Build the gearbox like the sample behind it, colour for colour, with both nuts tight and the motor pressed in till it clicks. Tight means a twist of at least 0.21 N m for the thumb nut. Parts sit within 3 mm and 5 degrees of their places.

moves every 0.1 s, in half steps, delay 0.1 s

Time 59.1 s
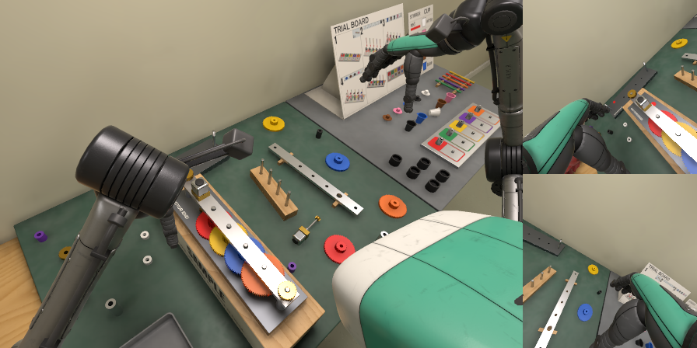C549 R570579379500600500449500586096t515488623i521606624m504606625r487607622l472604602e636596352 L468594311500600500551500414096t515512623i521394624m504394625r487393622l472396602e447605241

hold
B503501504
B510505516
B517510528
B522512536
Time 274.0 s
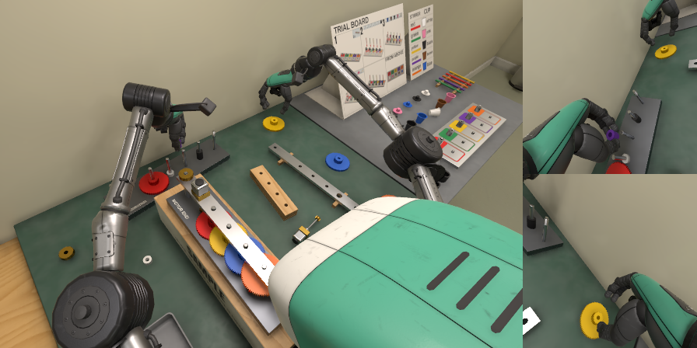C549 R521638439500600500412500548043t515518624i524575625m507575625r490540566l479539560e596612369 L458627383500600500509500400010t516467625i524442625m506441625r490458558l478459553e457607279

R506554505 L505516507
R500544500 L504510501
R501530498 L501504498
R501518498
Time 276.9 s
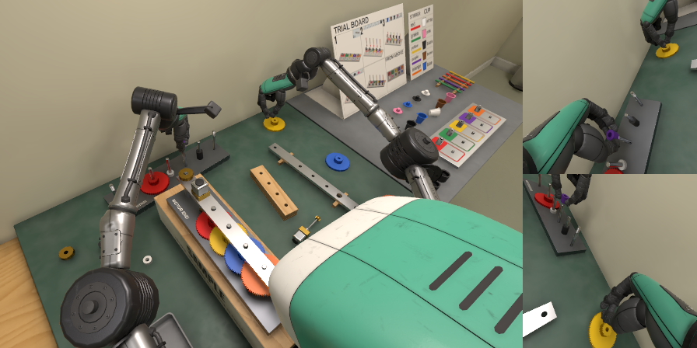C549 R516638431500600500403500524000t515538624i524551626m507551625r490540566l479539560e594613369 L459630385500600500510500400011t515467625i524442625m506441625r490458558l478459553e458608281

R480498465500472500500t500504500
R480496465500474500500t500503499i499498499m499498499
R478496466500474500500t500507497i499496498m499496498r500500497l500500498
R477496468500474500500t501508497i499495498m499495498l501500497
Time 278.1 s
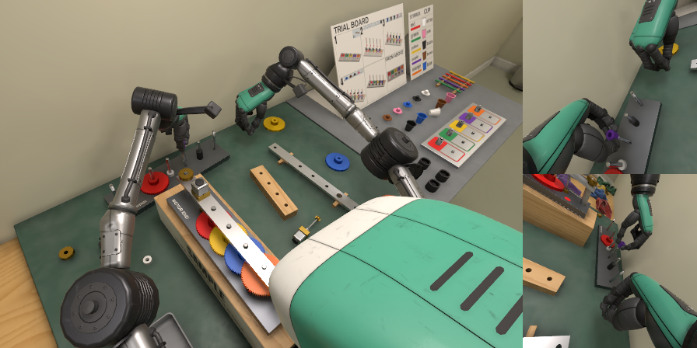C549 R502637410500600500407500463000t515542624i524549625m506549625r490540559l479540553e582613368 L459630385500600500510500400011t515467625i524442625m506441625r490458558l478459553e458608281

R487496478500482500500
R491498482500486500500r499501499l500501499
R493498484500488500500r499501499l500501499
R495500488500492500500
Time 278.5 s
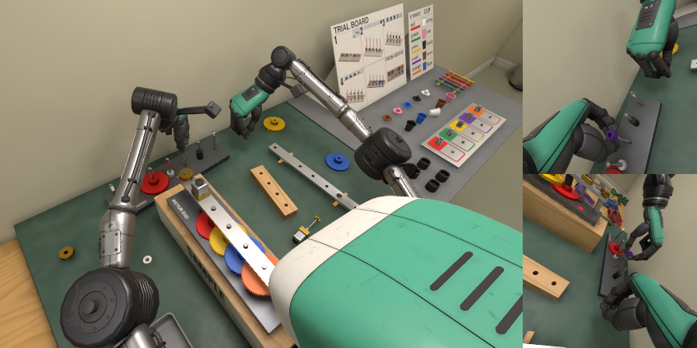C549 R499636405500600500413500451000t515542624i524549625m506549625r490542557l478541551e577613367 L459630385500600500510500400011t515467625i524442625m506441625r490458558l478459553e458608281

R496498492500496500500r500501499
Rr500501499
R500498497500498500500
hold
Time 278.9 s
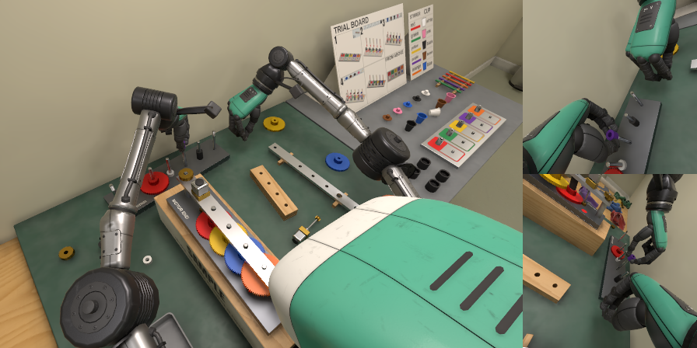C549 R498636404500600500414500449000t515542624i524549625m506549625r490543556l478542551e577613367 L459630385500600500510500400011t515467625i524442625m506441625r490458558l478459553e458608281

hold
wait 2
L501500498498500499500
L501502498
L503502500497500500500
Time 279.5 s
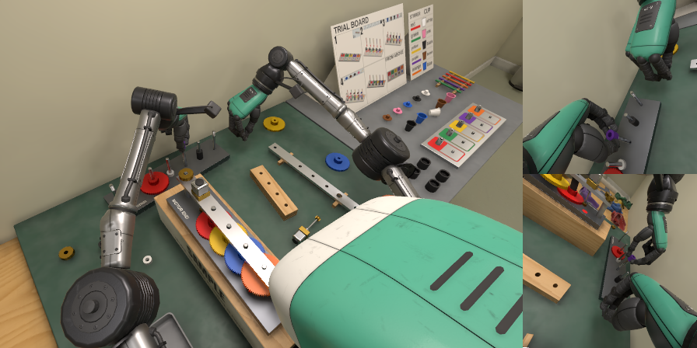C549 R498636404500600500414500449000t515542624i524549625m506549625r490543556l478542551e577613367 L460631385500600499510499400011t515467625i524442625m506441625r490458558l478459553e458608281

L503502500
L501502498497500500500
hold
L501502498497500500500
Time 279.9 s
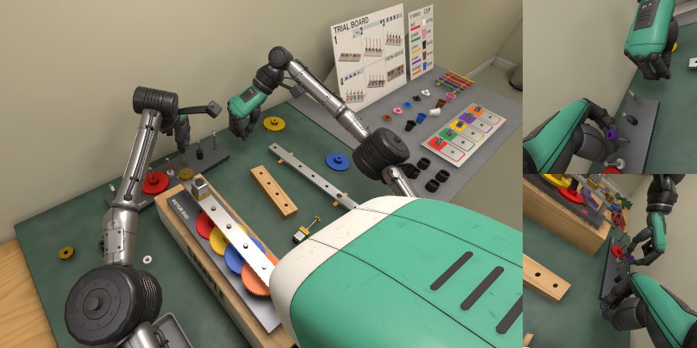C549 R498636404500600500414500449000t515542624i524549625m506549625r490543556l478542551e577613367 L460631385500600497510497400011t515467625i524442625m506441625r490458558l478459553e459608282

hold
hold
L500498500
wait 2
L500500500
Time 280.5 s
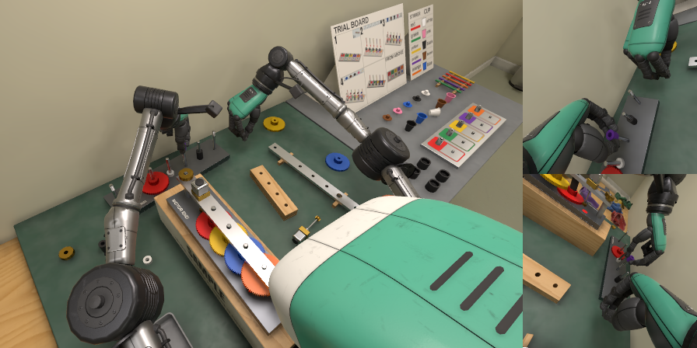C549 R498636404500600500414500449000t515542624i524549625m506549625r490543556l478542551e577613367 L460632385500600496510497401011t515467625i524442625m506441625r490458558l478459553e460608282

L500502500
hold
L500502500
hold
hold
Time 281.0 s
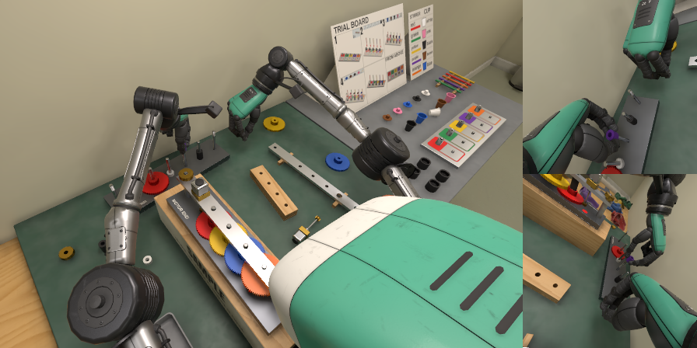C549 R498636404500600500414500449000t515542624i524549625m506549625r490543556l478542551e577613367 L460632385500600496510497401011t515467625i524442625m506441625r490458558l478459553e460608282

hold
L501500498
L501504498
L500504500
L500504500
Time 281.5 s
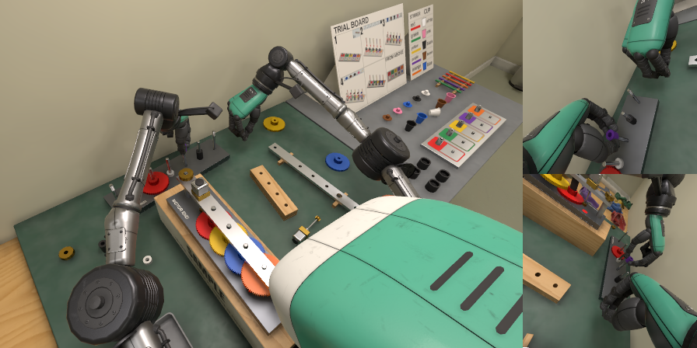C549 R498636404500600500414500449000t515542624i524549625m506549625r490543556l478542551e577613367 L460633385500600496510497401011t515467625i524442625m506441625r490458558l478459553e459609282

hold
L498502499
hold
hold
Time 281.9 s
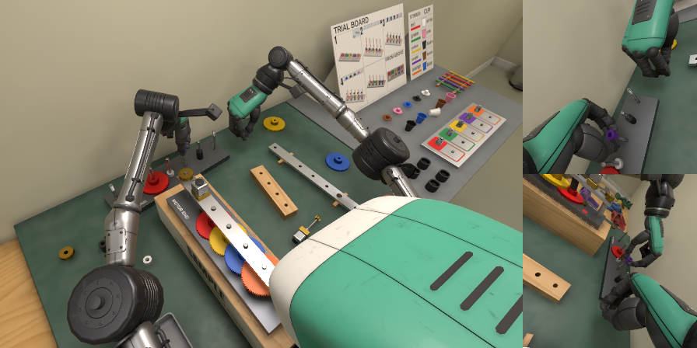C549 R498636404500600500414500449000t515542624i524549625m506549625r490543556l478542551e577613367 L460634385500600496510497401011t515467625i524442625m506441625r490458558l478459553e459609282

hold
L501502498
L501504498
L502508501
L502514501
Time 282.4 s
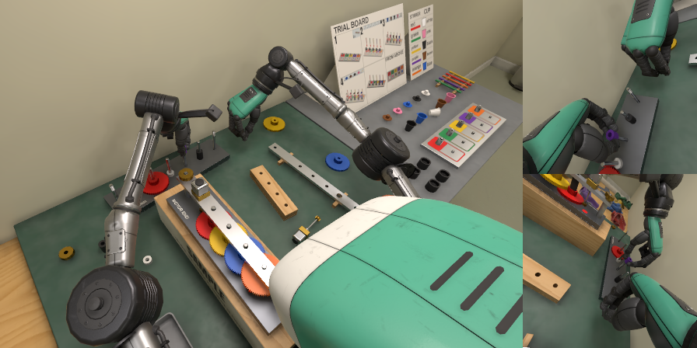C549 R498636404500600500414500449000t515542624i524549625m506549625r490543556l478542551e577613367 L460634385500600497510497401011t515467625i524442625m506441625r490458558l478459553e459610282

L503520500
L501524498
L501526498
L501528498
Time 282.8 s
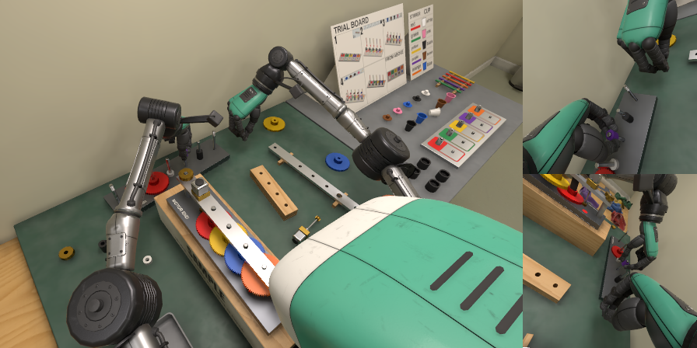C549 R498636404500600500414500449000t515542624i524549625m506549625r490543556l478542551e577613367 L460638385500600497510497401011t515467625i524442625m506441625r490458558l478459553e458612281

L500528500
L500524500
L500520500
L500516500
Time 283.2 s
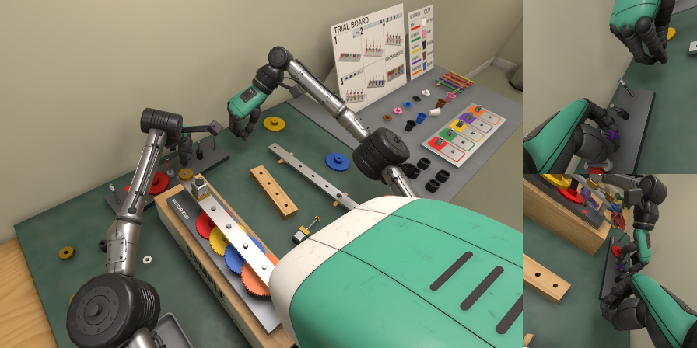C549 R498636404500600500414500449000t515542624i524549625m506549625r490543556l478542551e577613367 L460645385500600496510497401011t515467625i524442625m506441625r490458558l478459553e457616281

L500510500
L498506499
hold
hold
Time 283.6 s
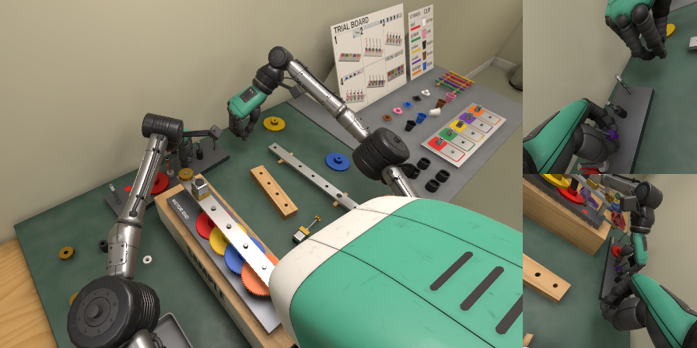C549 R498636404500600500414500449000t515542624i524549625m506549625r490543556l478542551e577613367 L460647385500600497510497401011t515467625i524442625m506441625r490458558l478459553e457617280

R500500500 Lt499495499m500502499
L501502498t500498500i500501500m500501500
Lt500501500i500499500m500499500
Li500498500m500499500
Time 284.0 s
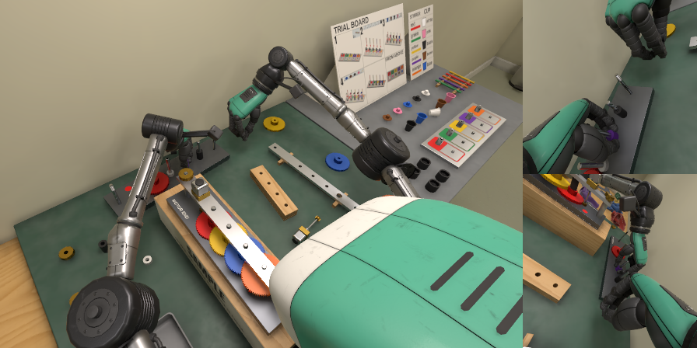C549 R498636404500600500414500449000t515542624i524549625m506549625r490543556l478542551e577613367 L460647385500600497510497401011t515468625i524442625m506441625r490458558l478459553e457617280

Lt500502500i500497500m500498500
L500502500t500502500i500497500m500497500
Lt500506499i500492500m500493500r500500501l500500501
Lt500508499i500486500m500488500r500500503
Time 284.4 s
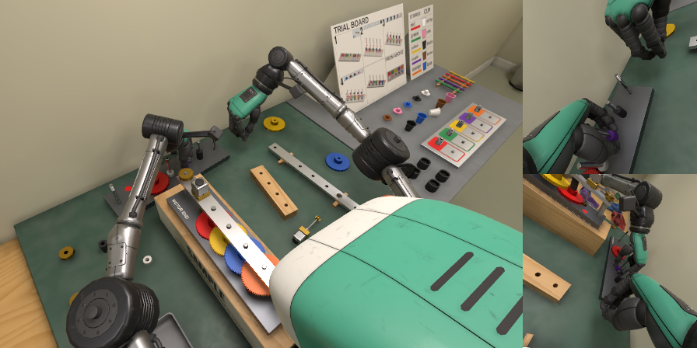C549 R498636404500600500414500449000t515542624i524549625m506549625r490543556l478542551e577613367 L460647385500600497510497401015t515470625i523441625m506439625r490458558l478459553e456617280

Li500485500m501487500r500499504l501503503
Lt500503500i500487500m501489500r500502505l501502504
Li500492500
Li500495501r500502503l500500502
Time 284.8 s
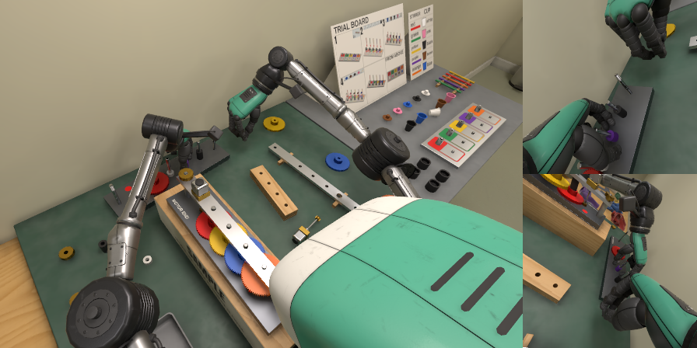C549 R498636404500600500414500449000t515542624i524549625m506549625r490543556l478542551e577613367 L460647385500600497510497401036t514477624i523426624m506426625r490459563l479461557e457617280

Li500498501m500499501r500500502l500500502
Li501500501m500501501r500500502
Lm500504500l500500502
Li501501501m500505500
Li500502500m500505500
Ri498497499 Li500503500
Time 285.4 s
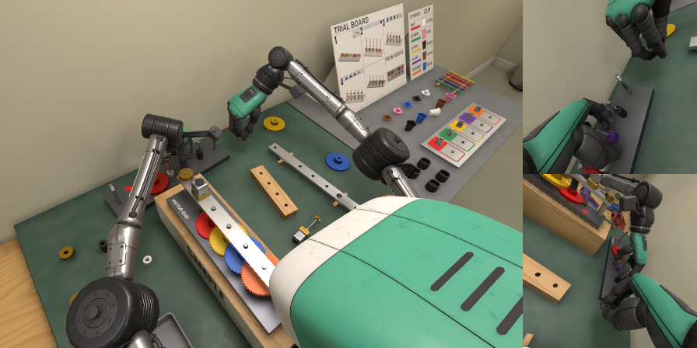C549 R498636404500600500414500449000t515542624i524549625m506549625r490543556l478542551e577613367 L460647385500600497510497401035t515477624i524425626m507428625r490460566l479461560e456617280

R500500503500502500500t500500499i500503500m501504500r500499502l500499501 L501498498i500503500m500501500
R502500504t500487500i502514501m501517501r500498507l500499503 L501490498i500504500
R505500507500506500500t500478501i502522501m500522502r500498506l501497506 L503476500
R509498510500510500500t500478501i501520500m500518500l501498507 L503462500
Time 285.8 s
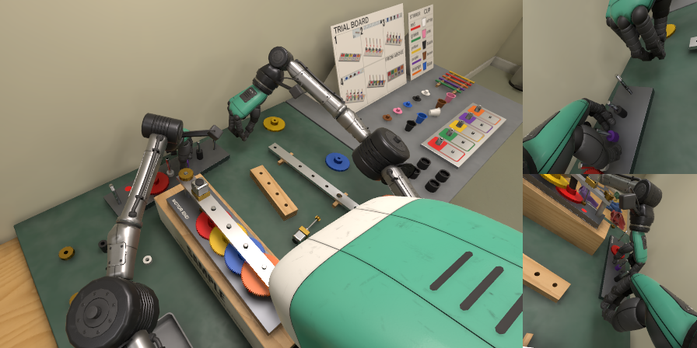C549 R499637405500600500413500450006t515536624i525557626m507559625r490541560l478541553e577613367 L460646385500600497510497401033t515477624i524429626m507430625r490460566l479461560e457616281

R511498515500512500500i499514499m500512499r500500502 L500452500e507470504
R513498519500514500500i498506499m500506499r500500502 L498446499
R515498520500518500500r500500502 L495438493
R518498523500520500500r500500502l500500501 L490436484
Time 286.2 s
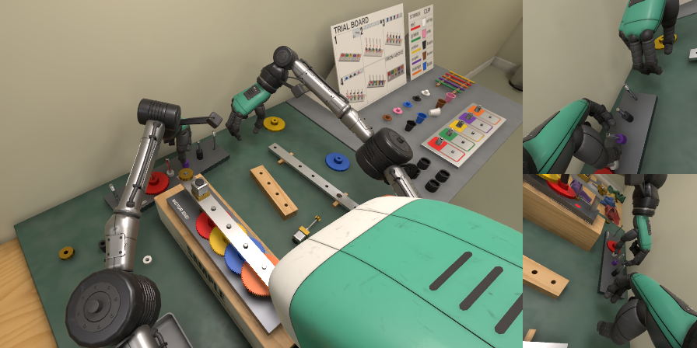C549 R501637408500600500410500457040t515519624i524574625m506574625r490541563l479539559e579613368 L460637385500600497510497401032t515477624i524430626m507430625r490460566l479461560e458611281

R519496527500522500500r500500502 L478448466
R520496529500526500500 L467466449503500500500
R520498532500526500500e527496502 L456482437
R520502532500526500500 L451492431e447508435
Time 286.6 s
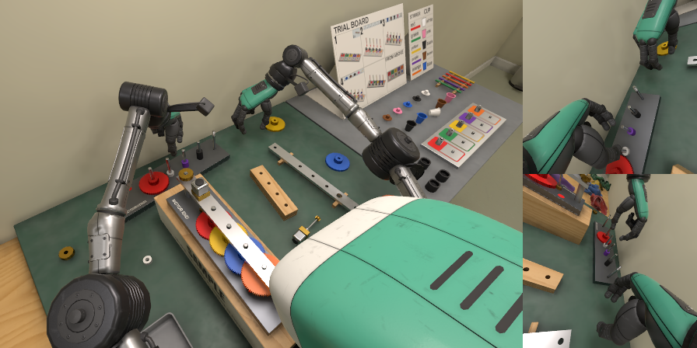C549 R505636414500600500403500476042t515518624i524575625m506575625r490540565l479539560e585613369 L454626376500600498510498400032t515477624i524430626m507430625r490460566l479461560e451608273

R522500534502526501500 L449496427500500500500
R523498532502526501500 L448496425503500500500
R521496531500526500500 L449498427
R520498529500526500500 L454498428
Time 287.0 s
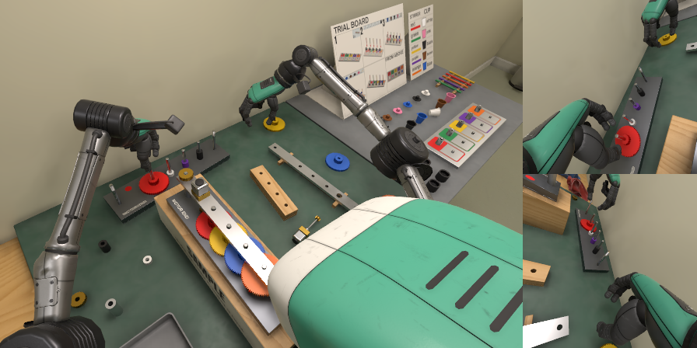C549 R510636422500600500400500496042t515518624i524575625m506575625r490540566l479539560e590613369 L443625361500600500510500400032t515477624i524430626m507430625r490460566l479461560e441611258

R521500531500526500500 L459504424
R523500532500526500500 L463512420e476514423
R523498532500526500500 L464518418
R521496531501526498500 L467522418
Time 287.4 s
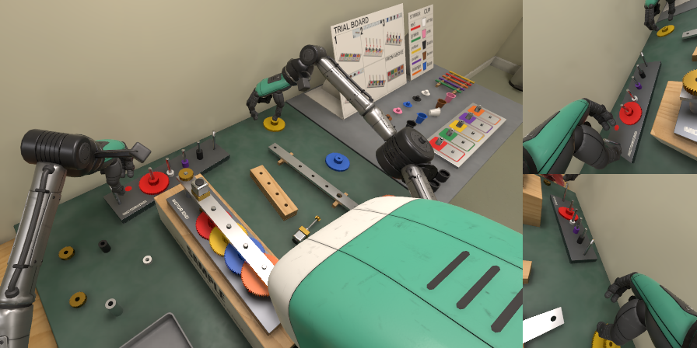C549 R514636428500600499401500513042t515518624i524575625m506575625r490540566l479539560e592613369 L435626346500600500510500400032t515477624i524430626m507430625r490460566l479461560e436614246

R520502532501526498500 L470530420
R519502534502526501500 L474530429
R521510531502526501500 L479540444
R523518529500524500500 L486550460
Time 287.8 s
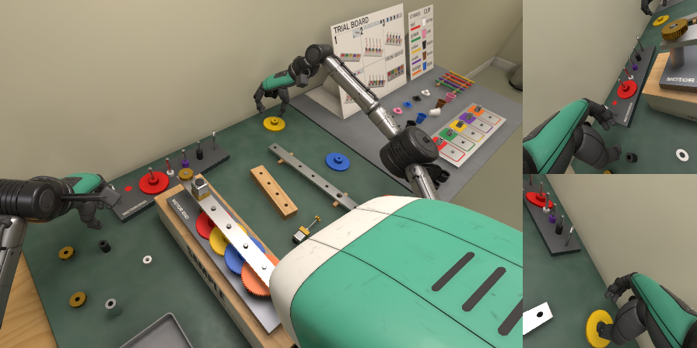C549 R518636435500600500405500532042t515518624i524575625m506575625r490540566l479539560e594612369 L428632329500600500510500401032t515477624i524430626m507430625r490460566l479461560e434618229

R516528524500520500500 L493556481
R510534516500516500500 L497556495e502510476
R507538511501510498500 L501548498500500500500
R505540504 L501536498
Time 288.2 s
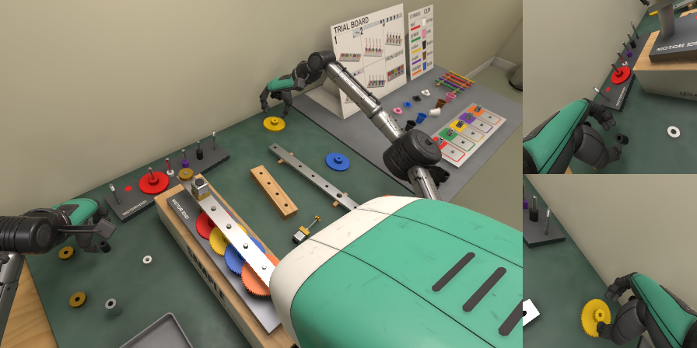C549 R522643440500600500412500548042t515518624i524575625m506575625r490540566l479539560e597615369 L426645324500600500510500400032t515477624i524430626m507430625r490460566l479461560e434622220

R502534501502502501500 L501526498
R501526498 L500516500
R501516498500500500500 L500506500
R500510500
